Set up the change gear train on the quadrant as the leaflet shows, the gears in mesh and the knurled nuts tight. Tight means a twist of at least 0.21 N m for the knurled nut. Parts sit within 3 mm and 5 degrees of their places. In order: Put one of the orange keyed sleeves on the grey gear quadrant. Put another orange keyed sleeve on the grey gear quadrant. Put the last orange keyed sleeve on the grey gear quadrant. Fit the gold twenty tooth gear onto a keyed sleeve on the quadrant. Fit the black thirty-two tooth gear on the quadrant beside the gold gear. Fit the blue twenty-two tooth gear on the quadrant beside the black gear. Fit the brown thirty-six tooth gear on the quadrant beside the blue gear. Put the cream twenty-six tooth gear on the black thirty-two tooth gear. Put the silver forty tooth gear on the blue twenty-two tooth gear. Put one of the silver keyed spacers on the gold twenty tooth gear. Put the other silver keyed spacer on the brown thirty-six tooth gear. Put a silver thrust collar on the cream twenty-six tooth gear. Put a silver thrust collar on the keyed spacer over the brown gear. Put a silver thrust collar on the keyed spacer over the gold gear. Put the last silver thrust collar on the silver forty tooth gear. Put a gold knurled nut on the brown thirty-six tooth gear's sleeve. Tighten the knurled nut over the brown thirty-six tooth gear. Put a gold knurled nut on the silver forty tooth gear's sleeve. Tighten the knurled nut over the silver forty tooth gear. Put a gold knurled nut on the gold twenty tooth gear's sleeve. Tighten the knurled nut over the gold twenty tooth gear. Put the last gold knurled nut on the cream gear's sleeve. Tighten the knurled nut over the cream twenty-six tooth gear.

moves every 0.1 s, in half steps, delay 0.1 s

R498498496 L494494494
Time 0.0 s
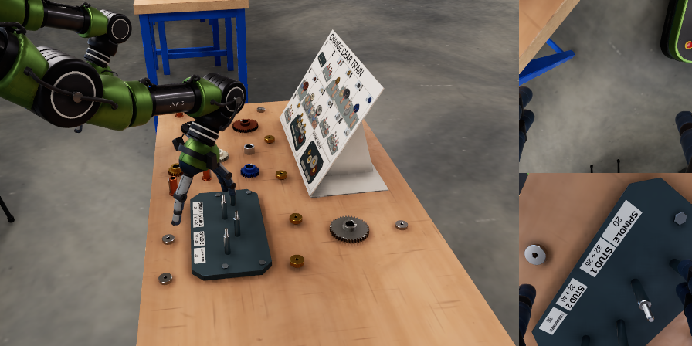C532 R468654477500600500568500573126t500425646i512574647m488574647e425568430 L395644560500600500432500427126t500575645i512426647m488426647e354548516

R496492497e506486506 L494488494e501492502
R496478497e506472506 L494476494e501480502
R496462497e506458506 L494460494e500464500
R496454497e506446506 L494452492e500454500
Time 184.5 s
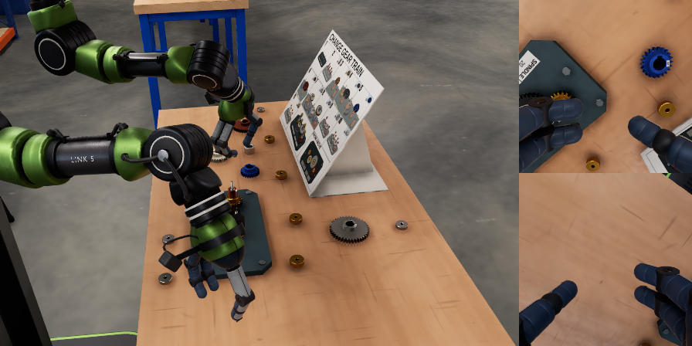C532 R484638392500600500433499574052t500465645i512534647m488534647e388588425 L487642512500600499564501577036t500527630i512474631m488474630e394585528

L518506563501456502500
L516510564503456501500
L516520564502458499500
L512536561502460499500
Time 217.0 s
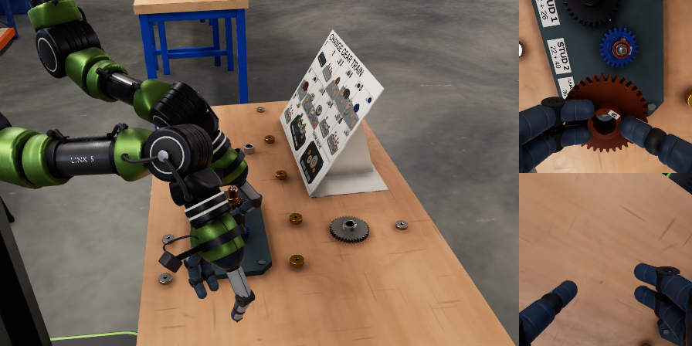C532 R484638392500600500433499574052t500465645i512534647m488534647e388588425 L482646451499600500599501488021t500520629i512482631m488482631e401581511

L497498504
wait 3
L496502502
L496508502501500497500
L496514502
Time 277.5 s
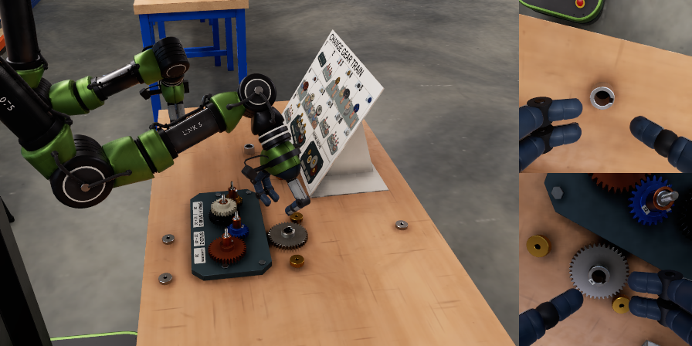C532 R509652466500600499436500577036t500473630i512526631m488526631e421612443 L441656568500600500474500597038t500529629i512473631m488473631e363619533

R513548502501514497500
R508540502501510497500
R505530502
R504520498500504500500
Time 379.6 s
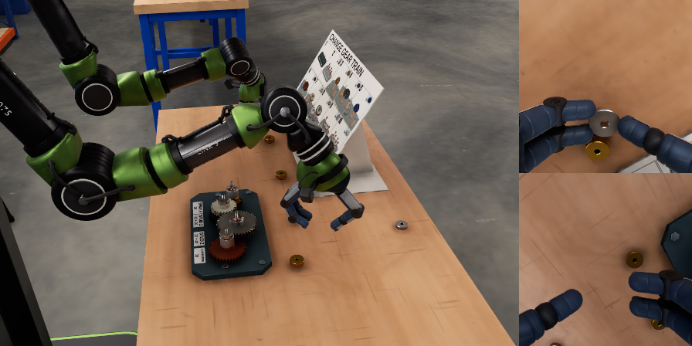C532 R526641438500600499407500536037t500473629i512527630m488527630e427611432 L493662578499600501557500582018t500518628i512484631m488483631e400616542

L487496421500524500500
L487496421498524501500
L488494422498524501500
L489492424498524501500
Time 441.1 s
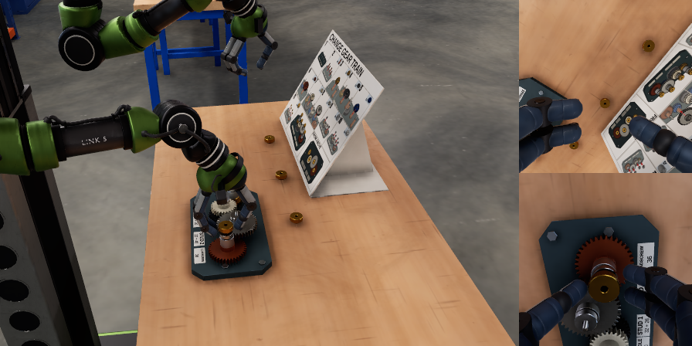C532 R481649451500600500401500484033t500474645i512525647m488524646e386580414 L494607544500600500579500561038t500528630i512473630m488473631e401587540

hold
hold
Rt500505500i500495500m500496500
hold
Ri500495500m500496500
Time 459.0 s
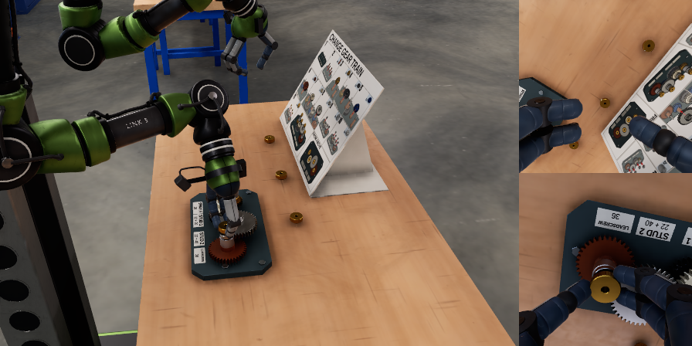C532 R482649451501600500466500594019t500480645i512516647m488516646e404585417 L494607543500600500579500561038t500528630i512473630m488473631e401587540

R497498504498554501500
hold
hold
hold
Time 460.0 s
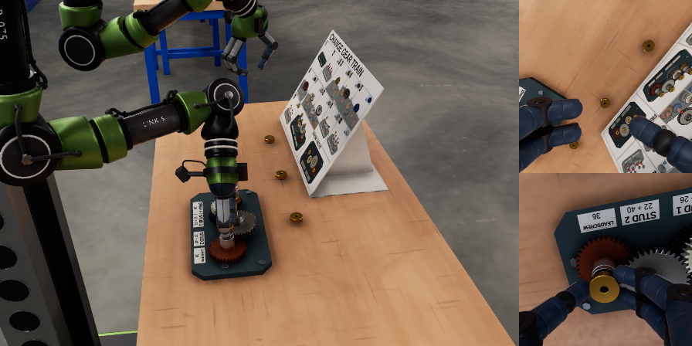C532 R482649451500600499496501600021t500478645i512516647m488516646e409587422 L494607543499600500579500561038t500528630i512473630m488473631e401587540

Rt500497500i500504500m500504500
Rt500496500i500507500m500506500
Rm500506500
Rt500499500
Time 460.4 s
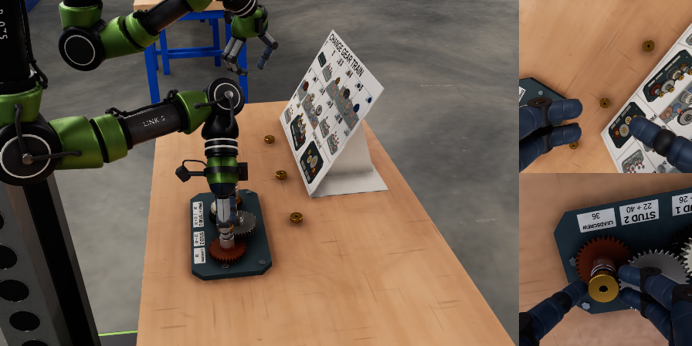C532 R482649451500600499496501600030t500474645i512521647m488521646e409587422 L494607544499600500579500561038t500528630i512473630m488473631e401587540

R497500499502478499500t500501500
R498500501502440499500
R497500499500406500500
R497500499500386500500
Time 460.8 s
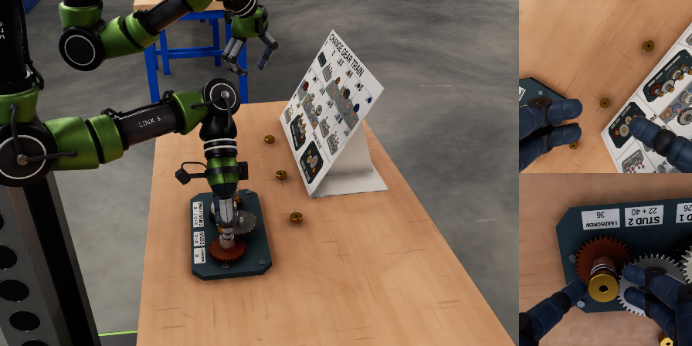C532 R482649451500600500479500598033t500474645i512524647m488524646e408586421 L494608544499600500579500561038t500528630i512473630m488473631e401587540

R497500499500378500500
R497500499499376498500
R498498501501376497500
R497498499501376497500
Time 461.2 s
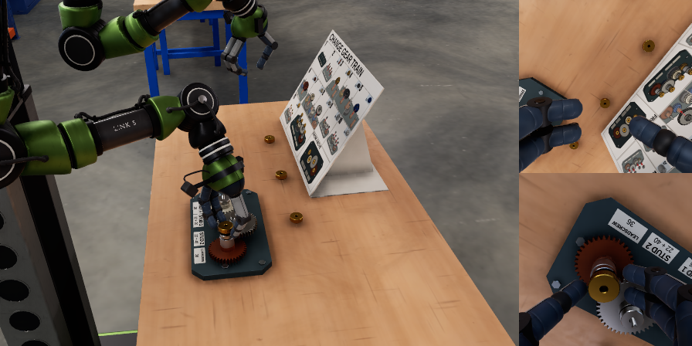C532 R482649451499600500424500565033t500474645i512524647m488524646e400584414 L494607544499600500579500561038t500528630i512473630m488473631e401587540

R499498498501378497500
R499496498501382497500
R502496499503400496500
R502496499503434496500
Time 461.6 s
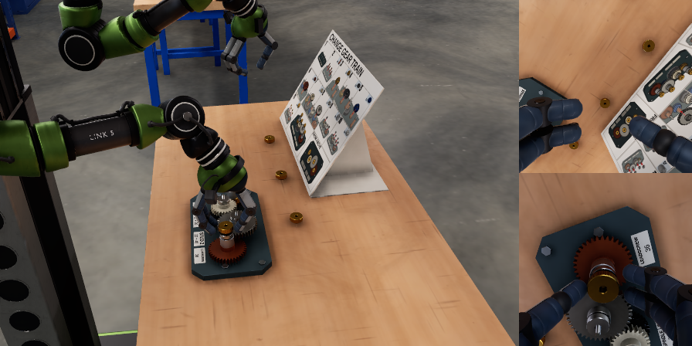C532 R481649451498600499400498504033t500474645i512524647m488524646e390581412 L494607543499600500579500561038t500528630i512473630m488473631e401587540

hold
R500498500501486497500
R500498500
hold
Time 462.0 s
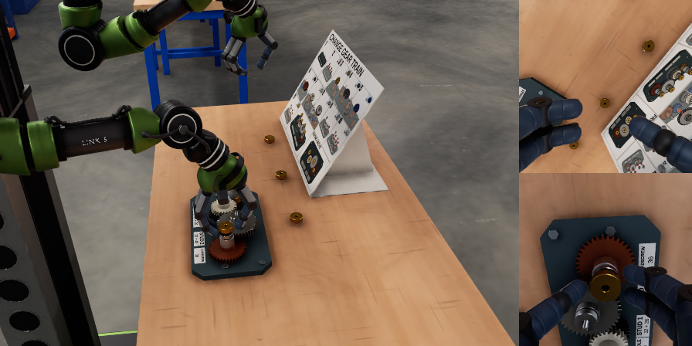C532 R482649451500600500401500483033t500474645i512524647m488524646e386580414 L494607544500600500579500561038t500528630i512473630m488473631e401587540

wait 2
Rt500505500i500495500m500495500
hold
Ri500495500
Rt500505500i500495500m500495500
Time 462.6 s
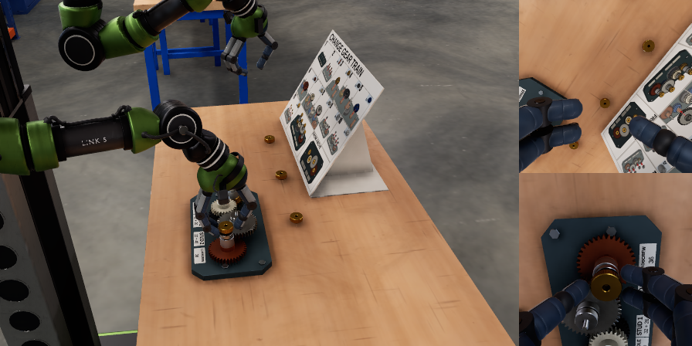C532 R482649451500600500402500483027t500478645i512521647m488521646e386580414 L494607544500600500579500561038t500528630i512473630m488473631e401587540

Ri500495500m500495500
Rt500499500i500499500
R497500499500512500500t500502499i500498499m500499500
R497500499500540500500t500507498i500494498m500496499
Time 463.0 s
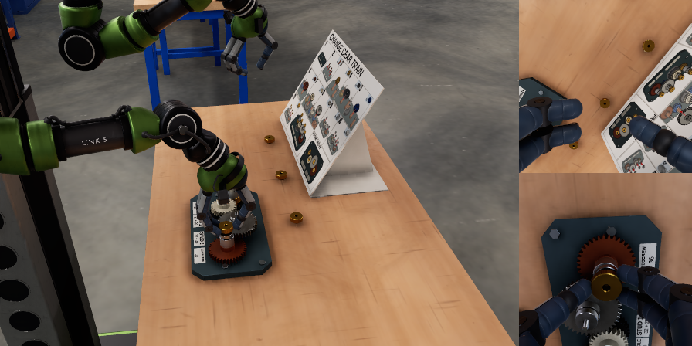C532 R482649451500600500402500483022t500479646i512519647m488517647e386580414 L494607544499600500579500561038t500528630i512473630m488473631e401587540

R498500501500570500500t500513496i500491497m500493497
R498500501500592500500t500515495i500490497m500491497
R498500501499602498500m500492497
R498500501499604498500
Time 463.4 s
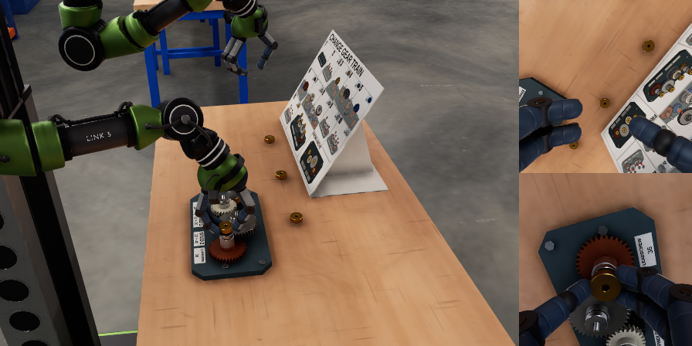C532 R482649451500600500401500511019t500480645i512517647m488515646e389581412 L494607544499600500579500561038t500528630i512473630m488473631e401587540

R498500501499606498500
R498502501499606498500
R497502499500606500500
R496500502498606501500
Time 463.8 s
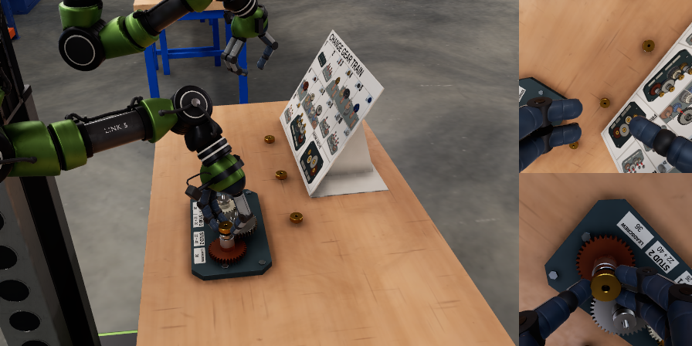C532 R482649451500600500422500563019t500480645i512517647m488515646e398583413 L494607543499600500579500561038t500528630i512473630m488473631e401587540

R496500502498606501500
R496500502498606501500
R495500503498594501500
R495500503499564503500
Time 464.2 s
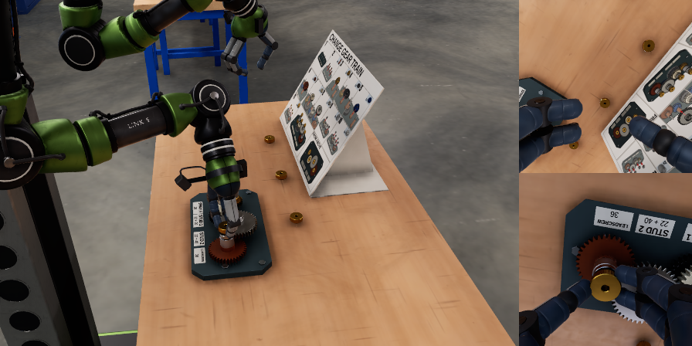C532 R482649451501600500469500595019t500480645i512517646m488515646e405586418 L494607543499600500579500561038t500528630i512473630m488473631e401587540

hold
hold
hold
hold
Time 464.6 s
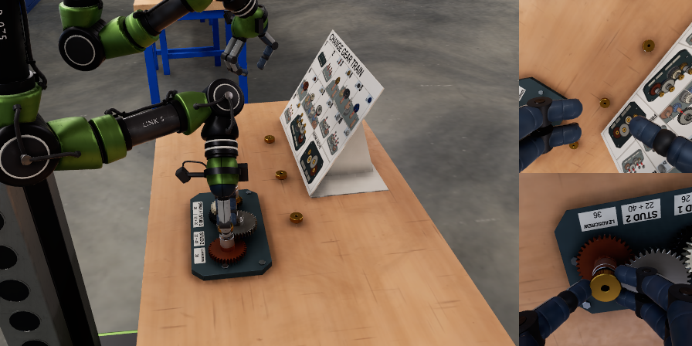C532 R482649451500600499496501600019t500480645i512517646m488515646e409587421 L494607543499600500579500561038t500528630i512473630m488473631e401587540

hold
Rt500508497i500495498m500496499
Rt500501500i500499500m500499500
Rt500499500i500501500m500501500
Rt500498500i500503500m500503500
Rt500497500i500504500m500504500
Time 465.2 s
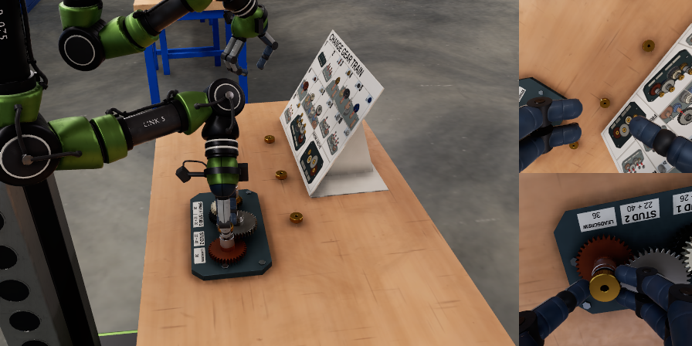C532 R482649451500600499496501600021t500478646i512517647m488515646e409587422 L494607543499600500579500561038t500528630i512473630m488473631e401587540

Rt500496500i500506500m500507500
Ri500505500m500506500
Rm500505500
Rt500500499
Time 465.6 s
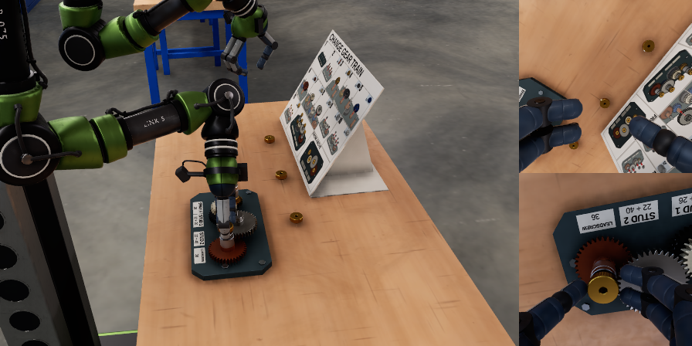C532 R482649451500600499496501600031t500474646i512523647m488521646e409587422 L494607544499600500579500561038t500528630i512473630m488473631e401587540

Rt500501500
R497498499500486500500t500501500
R497498499500452500500
R497498499500416500500
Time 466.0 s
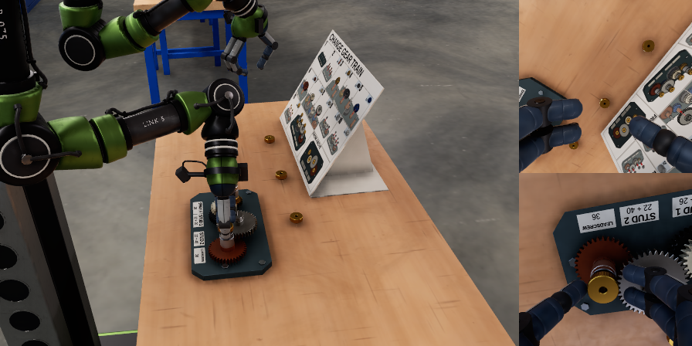C532 R482649451500600499493500600033t500474646i512524647m488524646e409587422 L494607544499600500579500561038t500528630i512473630m488473631e401587540

R497498499502392499500
R497498499501380497500
R497496499501376497500
R499496498501374497500
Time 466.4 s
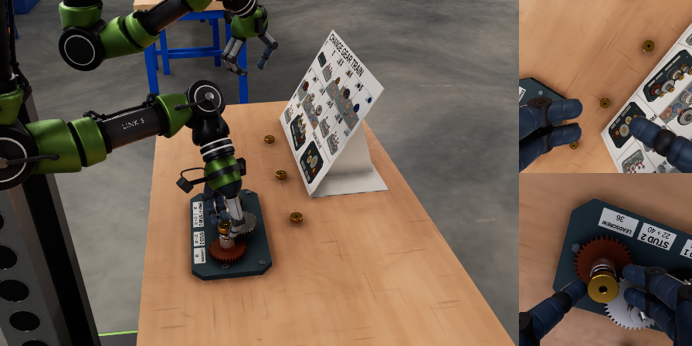C532 R482649451499600500440500580032t500474646i512524647m488524646e403585416 L494607544499600500579500561038t500528630i512473630m488473631e401587540

R500498500501374497500
R500498500501376497500
R498498501501382497500
R499498498501392497500
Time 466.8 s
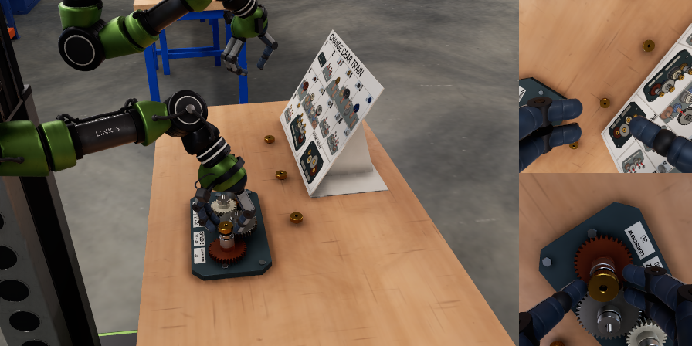C532 R481649451498600500403499524032t500474646i512524647m488524646e393582412 L494607543499600500579500561038t500528630i512473630m488473631e401587540

R502496499502424495500
R502496499502456495500
hold
hold
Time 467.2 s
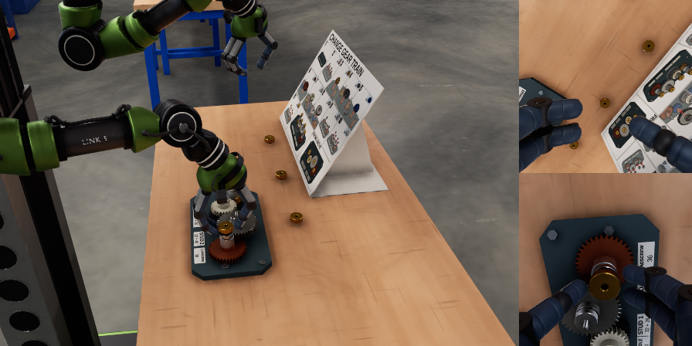C532 R481649451500600500401500484032t500474646i512524647m488524646e386580414 L494607544500600500579500561038t500528630i512473630m488473631e401587540

R500500500
hold
hold
Rt500505500i500496500m500497501
Ri500495500m500496501
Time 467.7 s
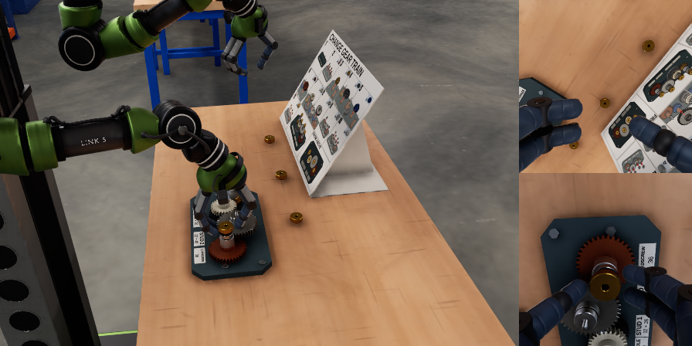C532 R482649451501600500402501482032t500474646i512524647m488524646e386580414 L494607543500600500579500561038t500528630i512473630m488473631e401587540

Rt500505500i500495500m500496500
Ri500495500m500494500
Rt500500499i500495500m500494500
Ri500499500
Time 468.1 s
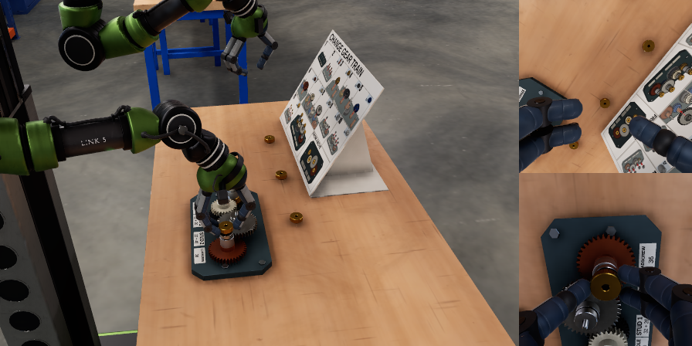C532 R482649451501600500402501482024t500479646i512519647m488520647e386580414 L494607544499600500579500561038t500528630i512473630m488473631e401587540

R497500499500506500500m500494500
R498500501500532500500t500501500i500498499m500499499
R500498500500562500500t500506498i500494498m500496498
R500498500500586500500t500511497i500492497m500494497
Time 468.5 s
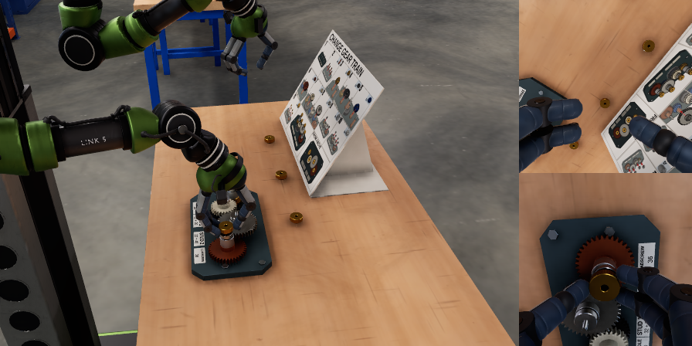C532 R481649451500600500401500487022t500477645i512518647m488515647e386580413 L494607544500600500579500561038t500528630i512473630m488473631e401587540

R502498499500598500500t500509497i500494498m500495498
R502500499499604498500t500510497i500494498
R500500500499606498500t500511497i500493498m500495498
R499500498499606498500m500494498
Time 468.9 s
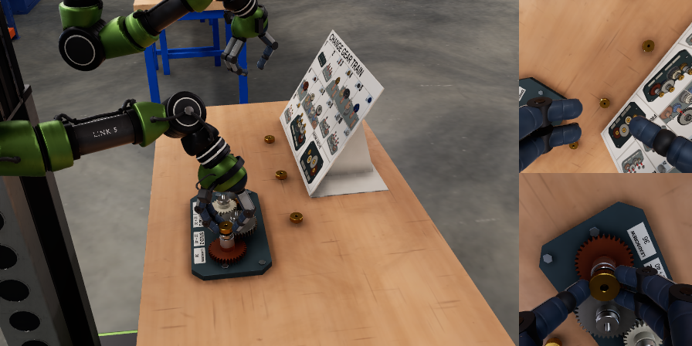C532 R482649451499600500406499535019t500479645i512517646m488514646e393582412 L494608544499600500579500561038t500528630i512473630m488473631e401587540

R497500499499604498500i500492498
R497500499497604499500t500511496m500493498
R498500501498604501500i500491497
R497500499498604501500t500512496i500491497
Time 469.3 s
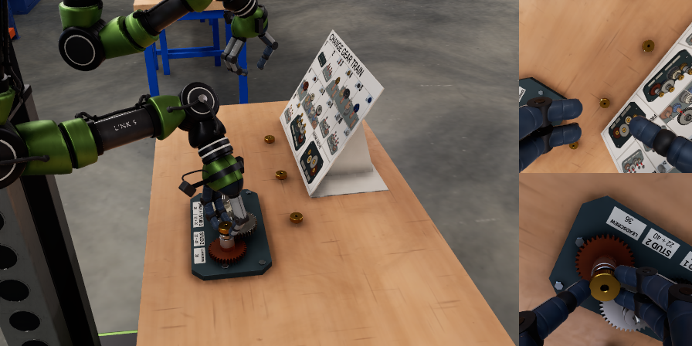C532 R482649451501600500440500580019t500479645i512516646m488514646e401585415 L494607544499600500579500561038t500528630i512473630m488473631e401587540

R496500500498600501500
R496500500498572501500
R496500500498542501500
hold
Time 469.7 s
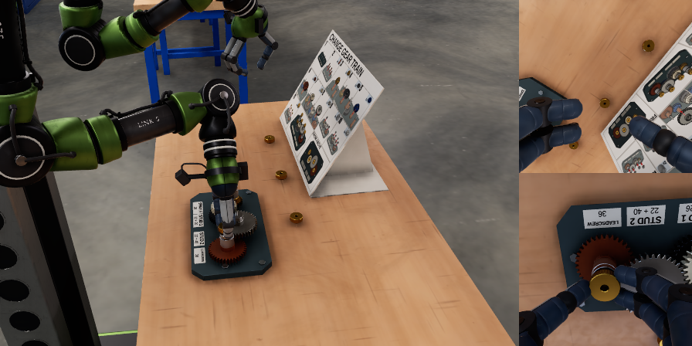C532 R482649451501600499489501599019t500479645i512516646m488514646e408586421 L494608543499600500579500561038t500528630i512473630m488473631e401587540

hold
hold
hold
Rt500509497i500493498m500495498
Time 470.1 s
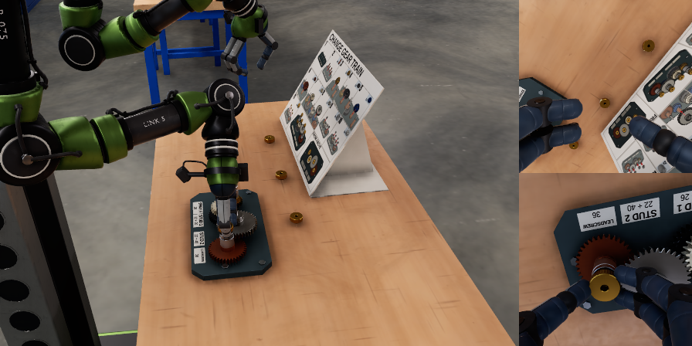C532 R482649451500600499497501600019t500479645i512516646m488514646e409587422 L494607543499600500579500561038t500528630i512473630m488473631e401587540

Rt500503499i500498499m500498499
Rt500499500i500501500m500501500
Rt500498500i500502500m500502500
Rt500497500i500503500m500503500
Rt500496500i500504500m500504500
Ri500504500m500504500
Rt500499500
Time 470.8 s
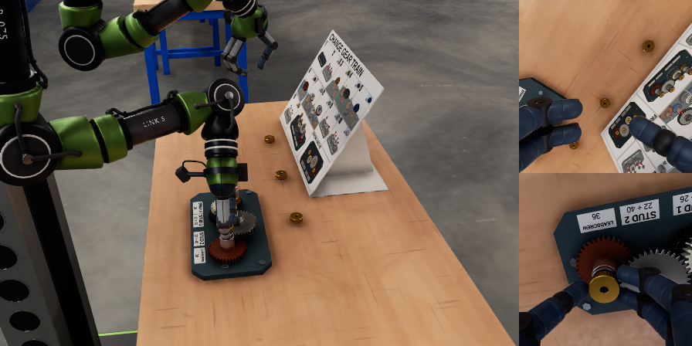C532 R482649451500600499497501600026t500475645i512520646m488517646e409587422 L494607544500600500579500561038t500528630i512473630m488473631e401587540

R500500500502494499500t500501500i500503500m500505500
R500498500502462499500m500505500
R497498499500426500500i500502500
R497498499500396500500
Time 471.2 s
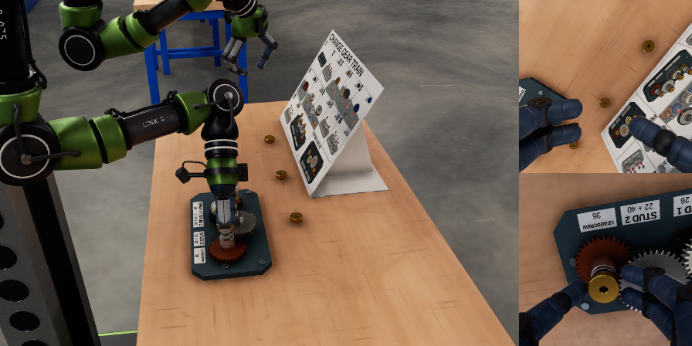C532 R482649451500600500492501600031t500475645i512523646m488522646e409587421 L494608544499600500579500561038t500528630i512473630m488473631e401587540

R497496499500382500500t500499500
R496496497500376500500
R496498497499374498500
R499498498501374497500
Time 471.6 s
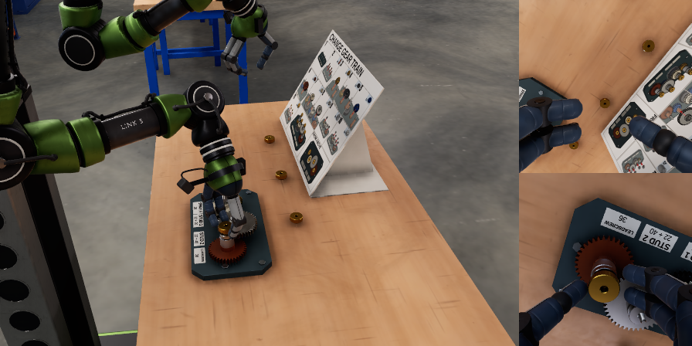C532 R482649451499600500437500578033t500475645i512524646m488524646e401585415 L494607544500600500579500561038t500528630i512473630m488473631e401587540

R499498498501376497500
R499498498504380498500
R499498498503386496500
R502496499503414496500
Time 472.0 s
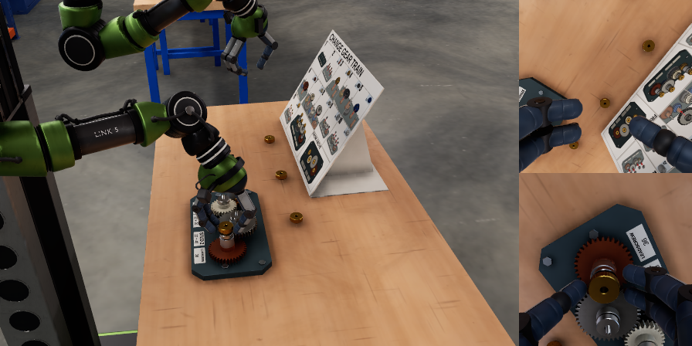C532 R481649451498600499402498521033t500474645i512524646m488524646e391581412 L494607543499600500579500561038t500528630i512473630m488473631e401587540

R503496501502448495500
hold
hold
hold
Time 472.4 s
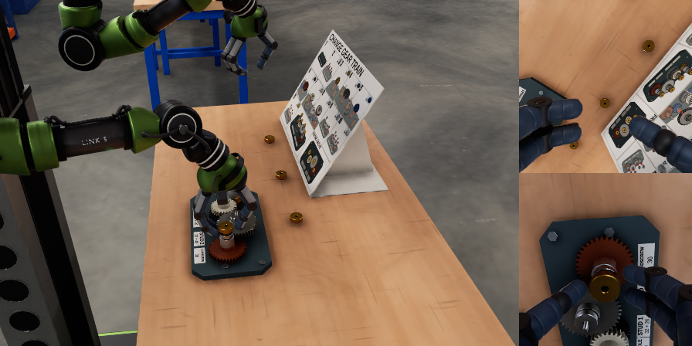C532 R481649451500600500401500484033t500474645i512524646m488524646e386580414 L494607544500600500579500561038t500528630i512473630m488473631e401587540

hold
Rt500501500i500499500m500499500
Rt500504500i500496500m500496500
hold
Rt500504500i500496500m500496500
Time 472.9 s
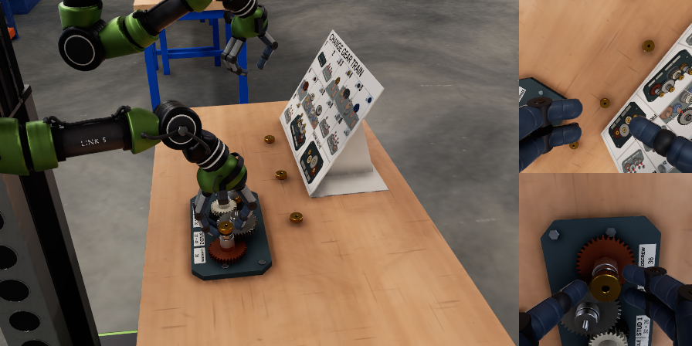C532 R482649451500600500402500483031t500475645i512523646m488523646e386580414 L494607544500600500579500561038t500528630i512473630m488473631e401587540

Rt500504500i500496500m500496500
Rt500499500i500496500m500496500
Ri500496500m500496500
Ri500495500m500496500
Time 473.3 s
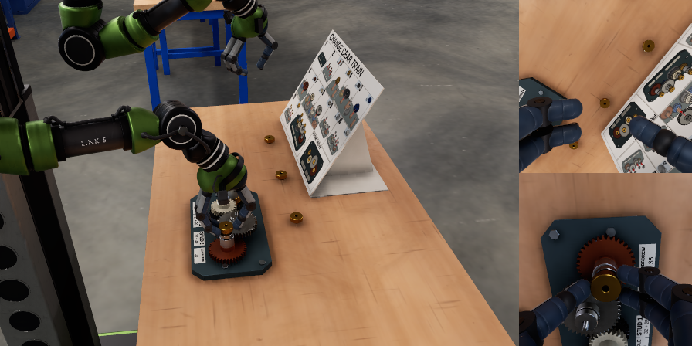C532 R482649451500600500401500483023t500478645i512519646m488518646e386580414 L494607544499600500579500561038t500528630i512473630m488473631e401587540

Ri500501500m500496500
R500500500500522500500t500503499i500498499m500499499
R500500500500552500500t500507498i500495498m500496498
R500500500500580500500
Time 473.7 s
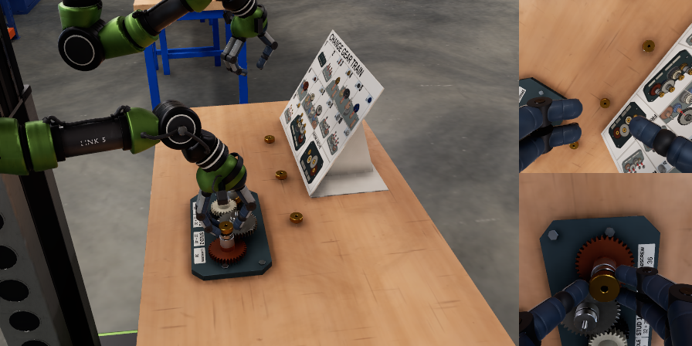C532 R481649451500600500401500485023t500477645i512517647m488516647e386580414 L494607544500600500579500561038t500528630i512473630m488473631e401587540

R500500500499596498500i500496499
R500500500499602498500t500507499i500496499m500495499
R500498500499606498500t500508498i500495498
R500498500499606498500i500494498m500494498
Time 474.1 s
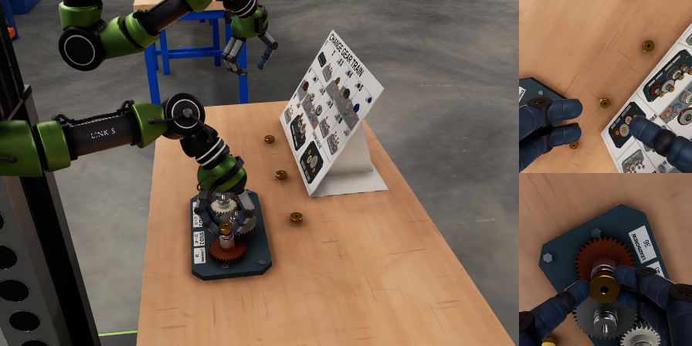C532 R482649451500600500405500530020t500479645i512516646m488516646e392581411 L494607544499600500579500561038t500528630i512473630m488473631e401587540

R501498502499606498500t500509497i500493498m500493498
R499498503499604498500
R498498501498604501500t500510497i500492498m500492498
R498498501498604501500t500511496i500491497m500491497
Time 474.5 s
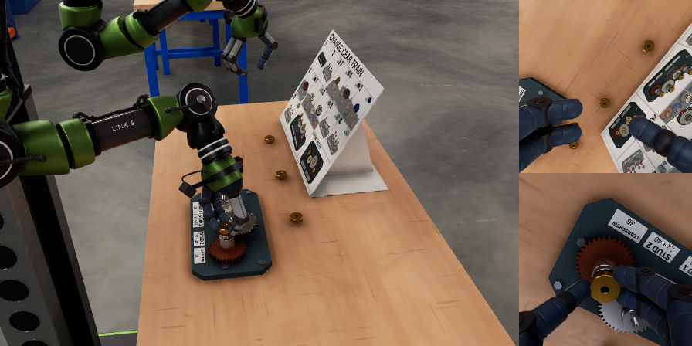C532 R482649451501600500437500577019t500479645i512516646m488516646e400584414 L494607544500600500579500561038t500528630i512473630m488473631e401587540

R498500501498604501500
R498500501498582501500
hold
R498498501500524500500
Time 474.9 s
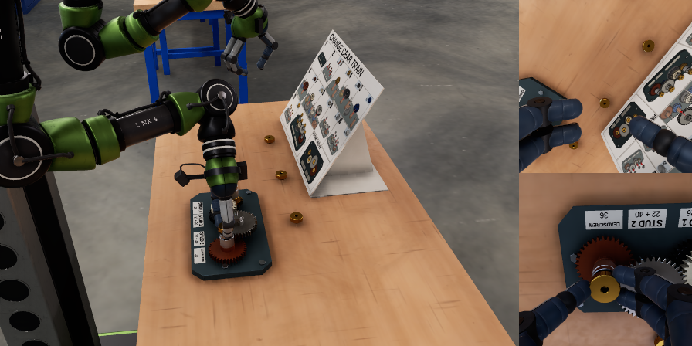C532 R482649451501600500486501599019t500479645i512515646m488515646e408586420 L494607544499600500579500561038t500528630i512473630m488473631e401587540

hold
hold
hold
Ri500493497m500492497
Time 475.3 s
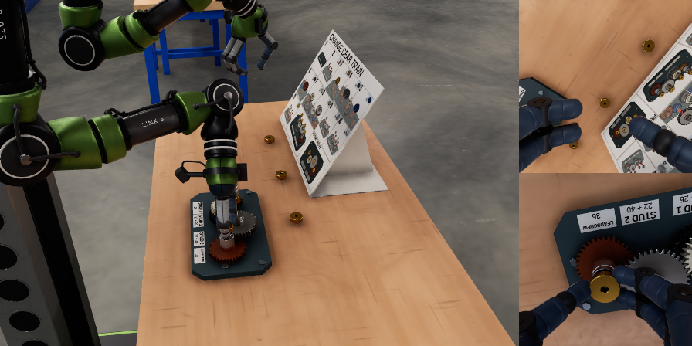C532 R482649451500600500497501600019t500479645i512515646m488515646e409587421 L494607543499600500579500561038t500528630i512473630m488473631e401587540

Rt500505499i500497499m500496499
Rt500499500i500501500m500501500
Rt500498500i500502500m500502500
Rt500497500i500503500m500503500
Rt500497500i500504500m500504500
hold
Ri500505500m500505500
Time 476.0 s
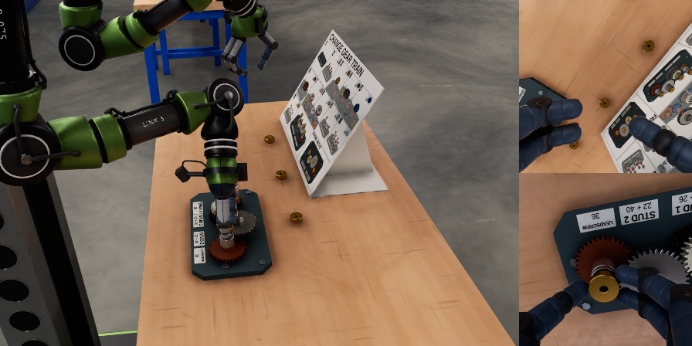C532 R482649451500600500497501600026t500476645i512518646m488518646e409587421 L494607544499600500579500561038t500528630i512473630m488473631e401587540

R497500499500498500500t500501500i500504500m500504500
R497500499500472500500t500501500i500504500m500504500
R497500499500436500500
R497500499500404500500t500499500
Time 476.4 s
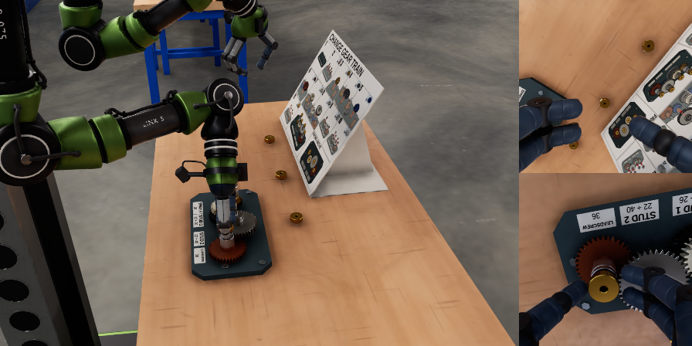C532 R482649451500600500494500600031t500475645i512523646m488523646e409587421 L494608544499600500579500561038t500528630i512473630m488473631e401587540

R498498501500386500500
R497498499500378500500
R499498498499376498500
R499498498501374497500
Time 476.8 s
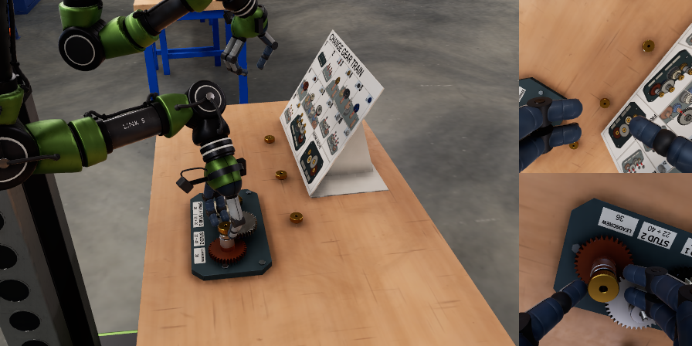C532 R482649451499600500442500581033t500474645i512524646m488524646e402585416 L494607544499600500579500561038t500528630i512473630m488473631e401587540

R499498498501374497500
R497498499501378497500
R497496499501384497500
R500496500503404496500
